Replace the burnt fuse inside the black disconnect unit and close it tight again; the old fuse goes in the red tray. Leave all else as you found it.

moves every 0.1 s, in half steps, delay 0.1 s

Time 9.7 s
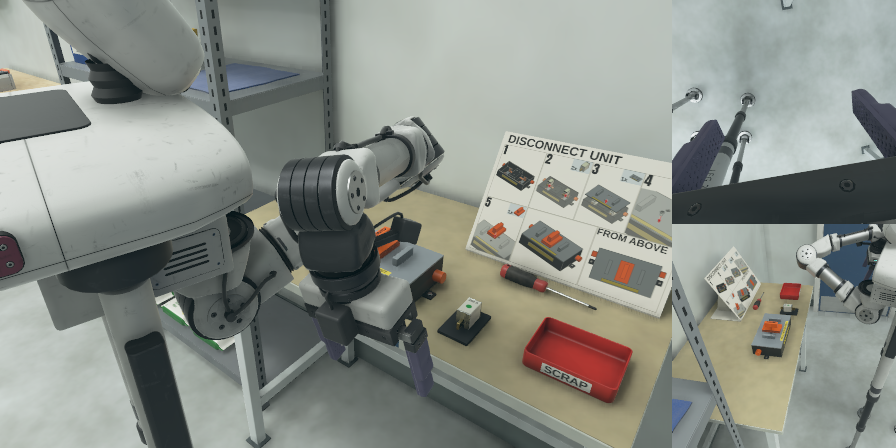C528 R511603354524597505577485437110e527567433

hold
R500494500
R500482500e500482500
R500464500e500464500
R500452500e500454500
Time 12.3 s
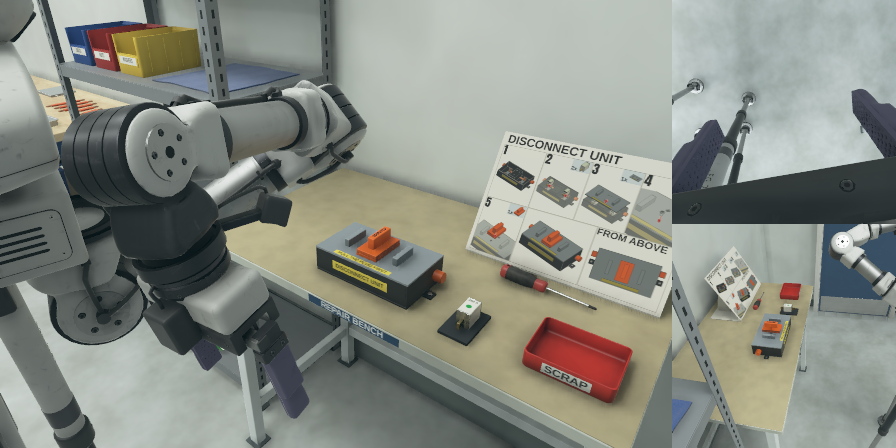C528 R476586330524597505576485437110e491550409

hold
hold
hold
hold
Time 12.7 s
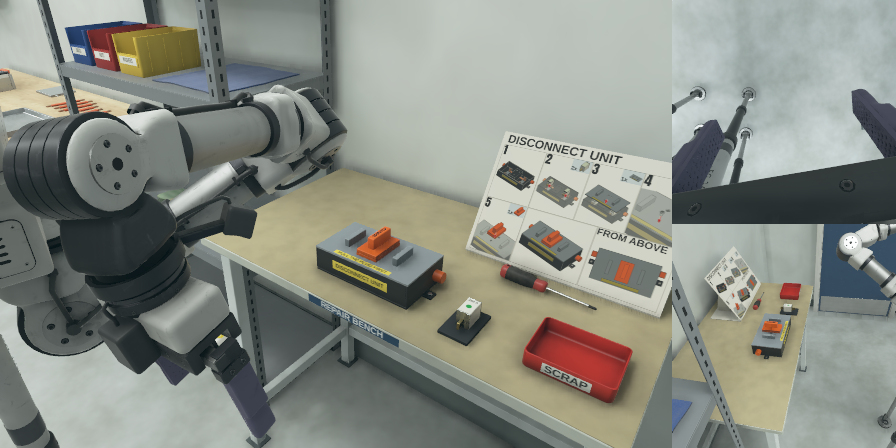C528 R473586329524597505577485437110e489550408

hold
hold
hold
R505504520500500500460
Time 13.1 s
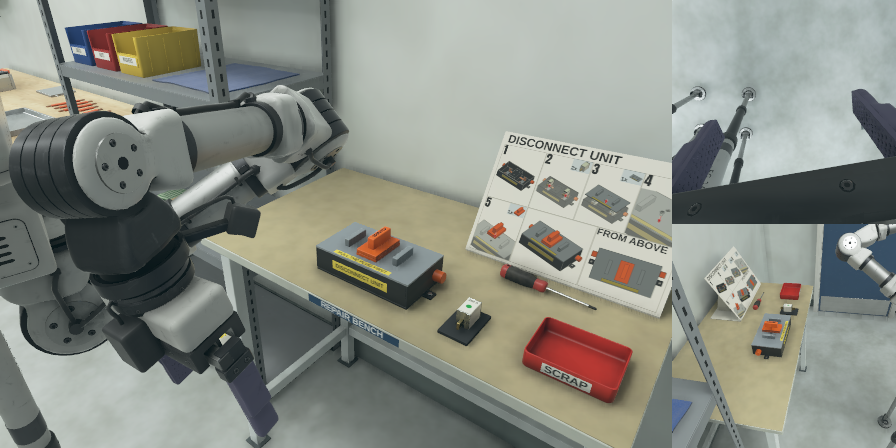C528 R474586329524597505577485437110e489550408

R511508541503500500460e487518542
R517514566504500499460e462510574
R524518584504500499460e436506598
R526518599506500500460e421514609
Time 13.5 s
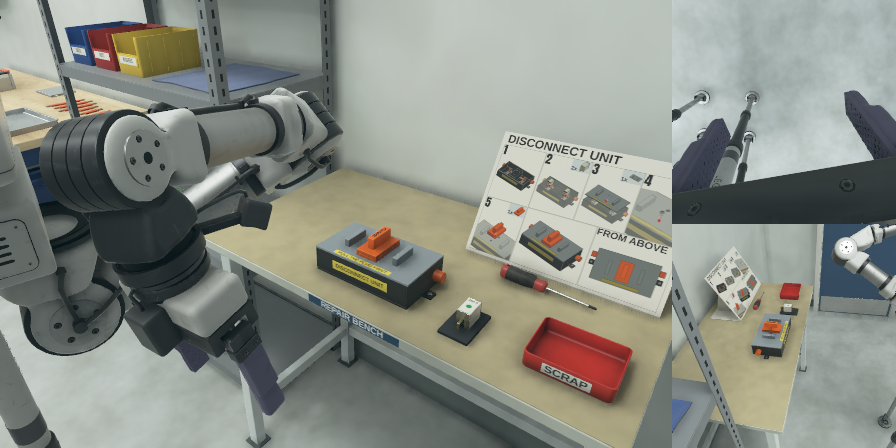C528 R476588337524597506576485437091e486552417

R529518604507500499469e404512608
R529520607507500499500e389512603
R529522607507500499500e382514593
R529522607507500499500e373510577
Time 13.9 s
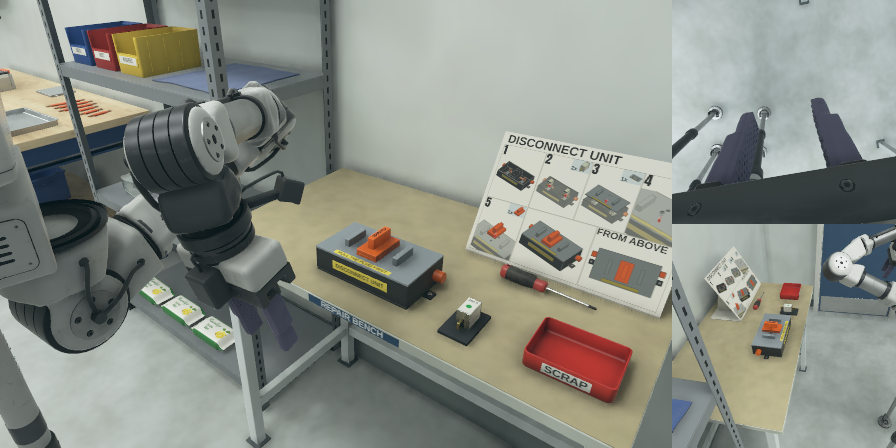C528 R482592358524596510576487437046e466555440

R529520607507500499500e373510563
R529518607507500499500e378514551
R529520607507500499500e394522539
R530520609507500499500e397518527
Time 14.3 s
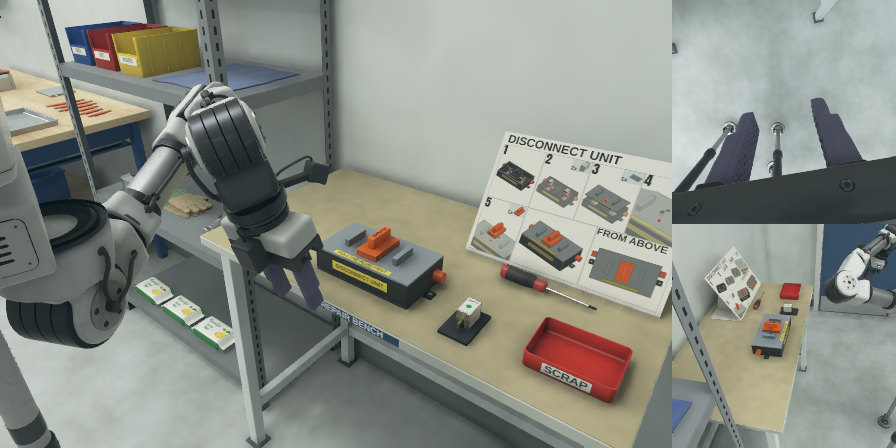C528 R488596381525596514576490436046e440558455

R531518607506500497500e410524521
R531518607506500497500e426532517
R531520607506500497500e428514507
R531520607509500497500e435508503
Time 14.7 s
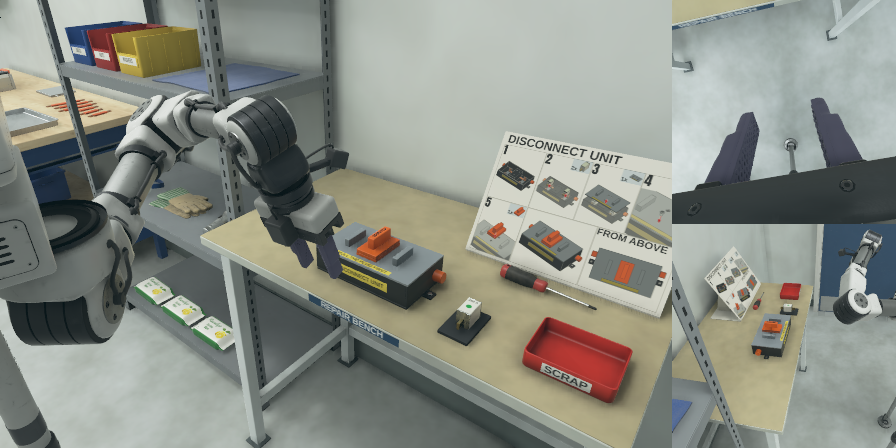C528 R494601404526595518576492435046e421564460

R530518609509500497500e452520504
R530518609507500499500e466532507
R531520607506500497500e472528505
R531520607506500497500
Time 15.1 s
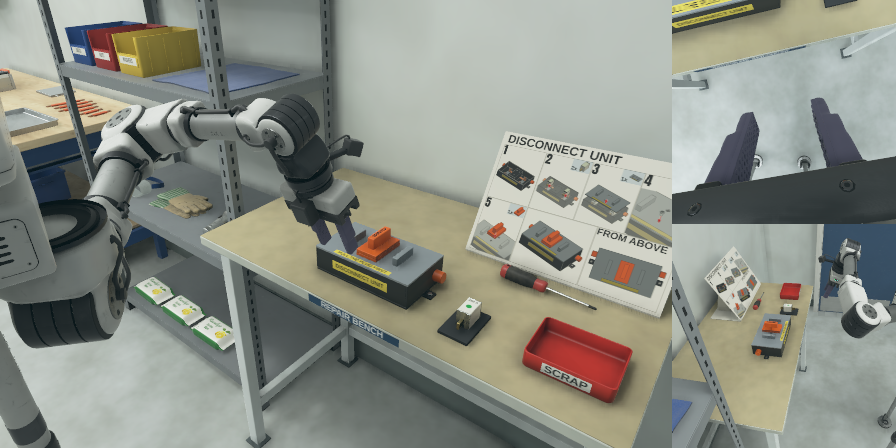C528 R500605427526594523576495435046e410568461

R531518607509500497500
R533518609509500497500
R531518607506500497500
R531518607506500497500e503516503
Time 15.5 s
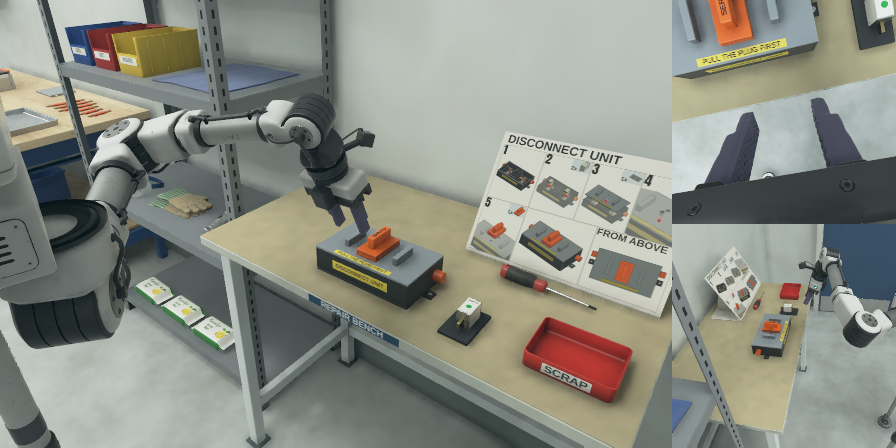C528 R506609450527592527575497434046e406574462

R533518606507500499500e513522505
R530518597507500499500e520532506
R528516586506500497500e518524505
R522512564
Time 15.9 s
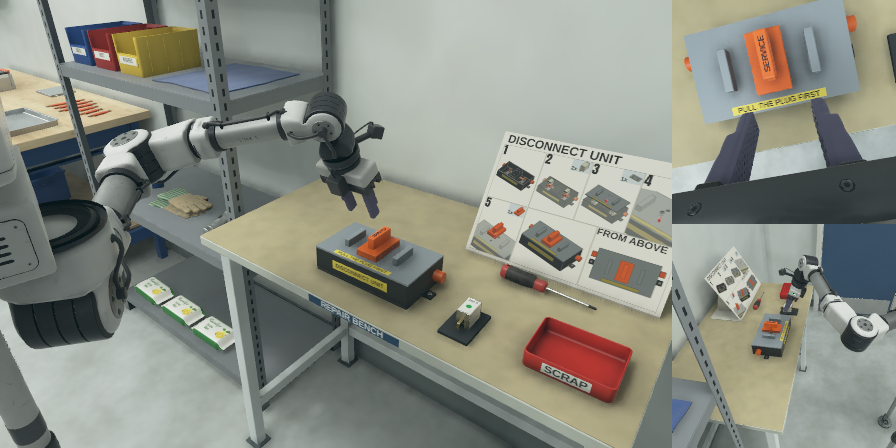C528 R512614472528591531575499434046e408579463

R517506542503500497500
R511504520
hold
R503500500
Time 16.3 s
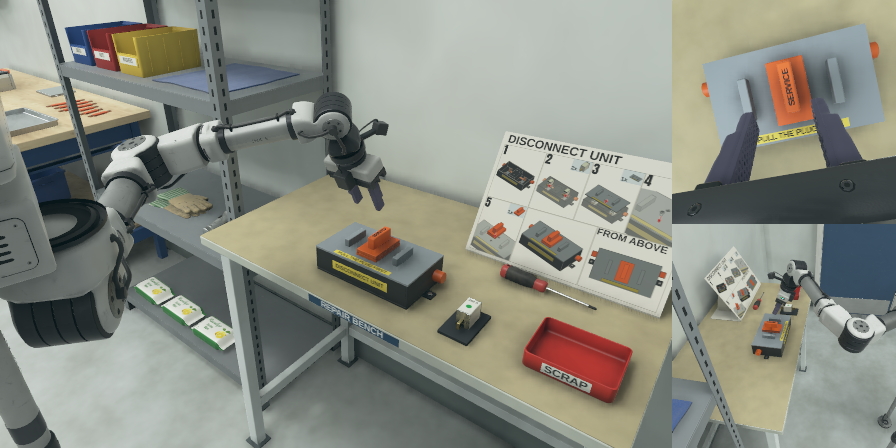C528 R515616483529590532575500434046e410581463

hold
hold
hold
R501500499
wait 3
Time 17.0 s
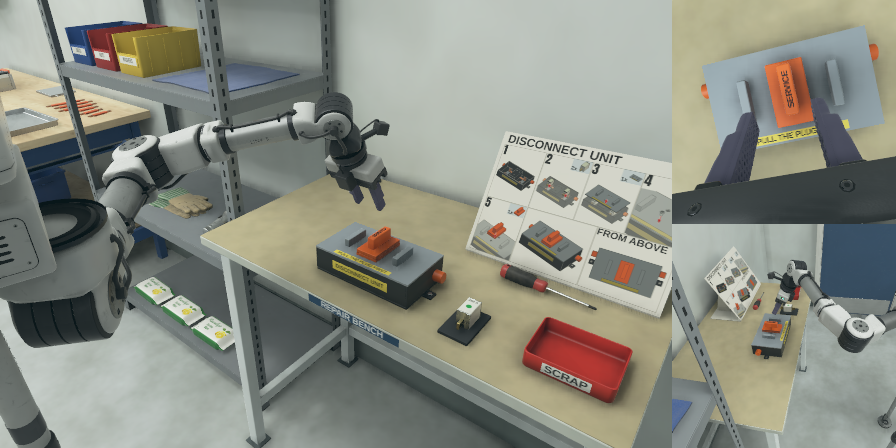C528 R515616483529590533575500434046e410581463

R505512506501500499500
R514526512
R521542519503500497500
R526554525
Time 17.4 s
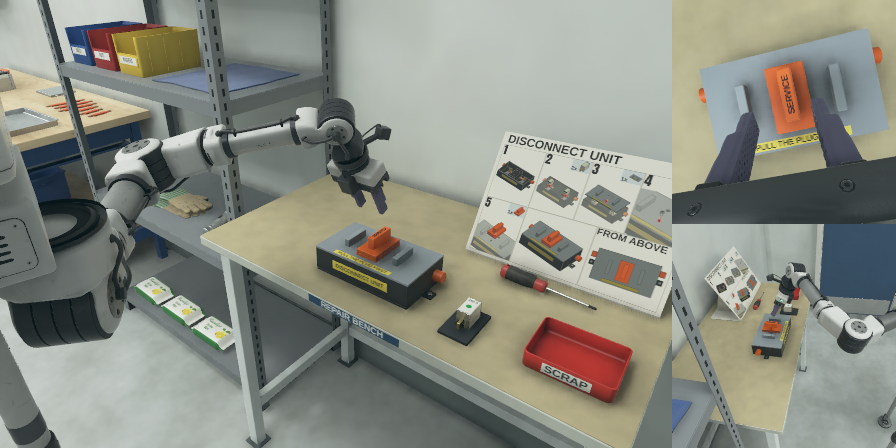C528 R517619484530590533575500434046e411583463

R527564529506498497500
R529568531e518530502
R524566526503500497500
R518558519503500497500
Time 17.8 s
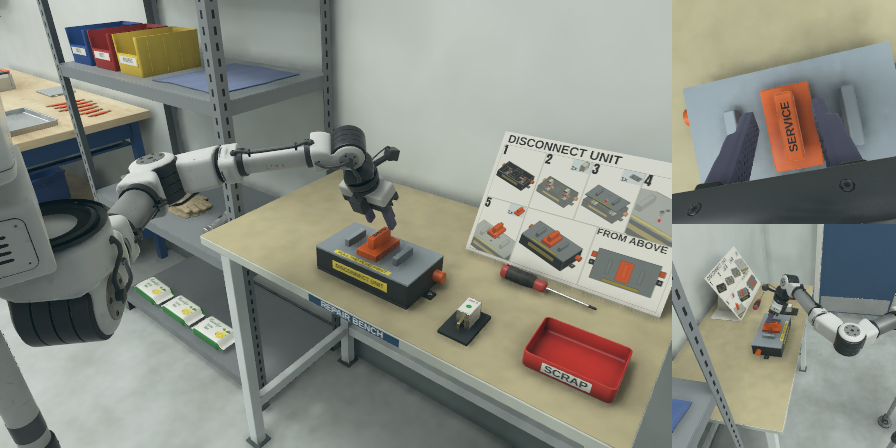C528 R523635491531588536575500434046e415591464

R509544513
R507530507
R504516504
hold
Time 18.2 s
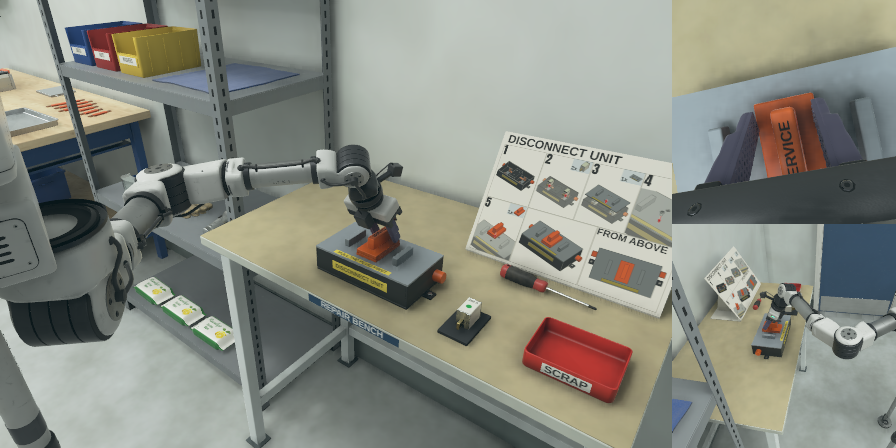C528 R525642492532587537575500434046e417595464

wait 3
R500502500500500500460
R500502500500500500460
R500502500499500499460
hold
hold
R503502497500500500469
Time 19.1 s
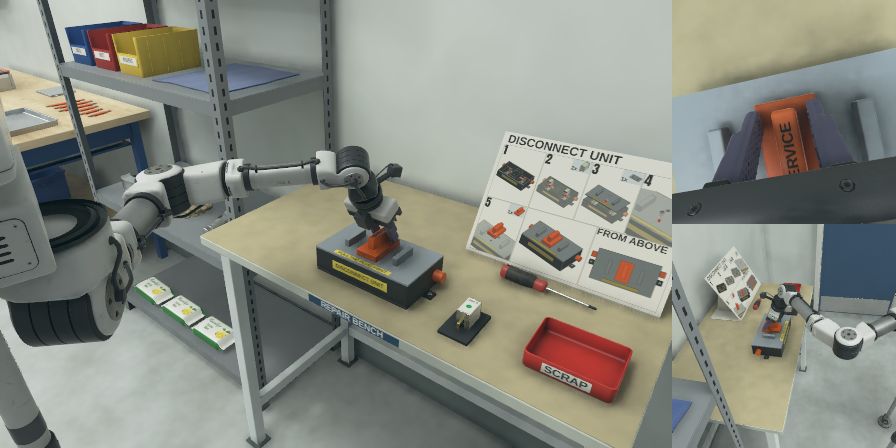C528 R525642493532587537576500435031e416595464

hold
hold
R500498500
R500490500
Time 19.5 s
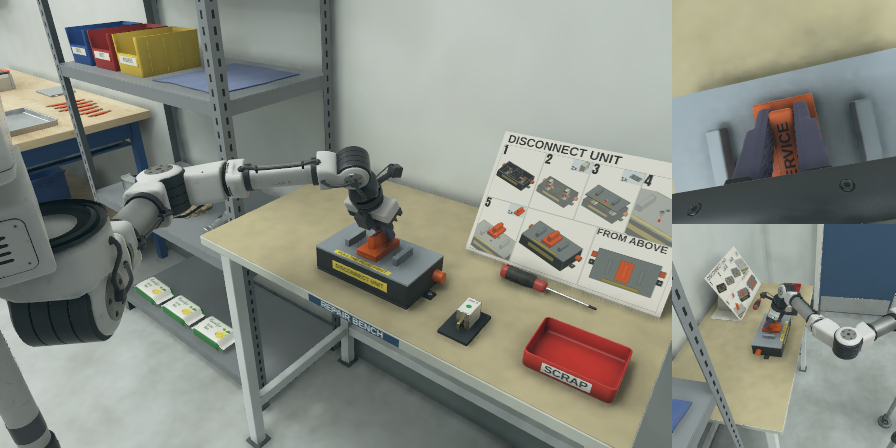C528 R525642492532587537576500434017e416595464

R500482500
R500474500
R499466499
R499460499
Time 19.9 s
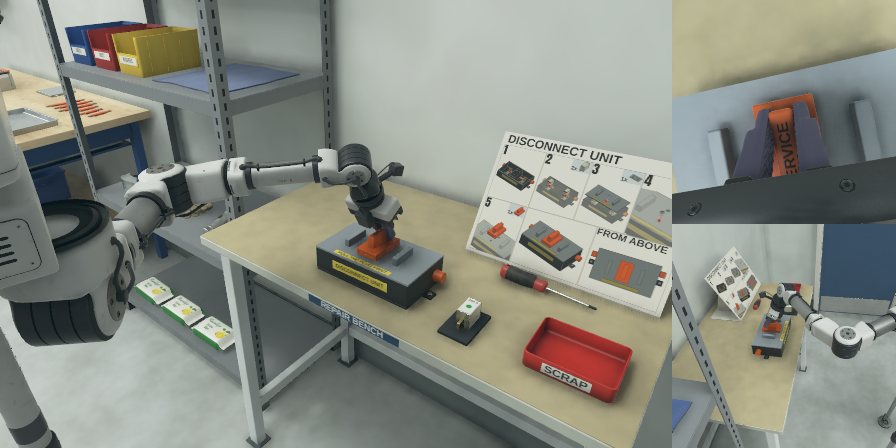C528 R525640493531588536576500435017e417594464

R499454499
R499454499e501470501
R496446501
R488432505
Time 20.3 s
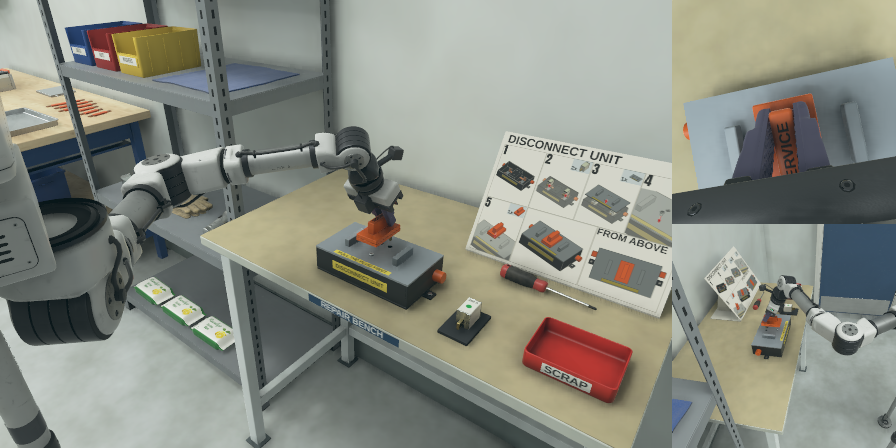C528 R525631493532587537576500435017e417590464

R468438516503500497500
R441458533507500493500
R416480548510500490500e404504491
R405494553510500490500
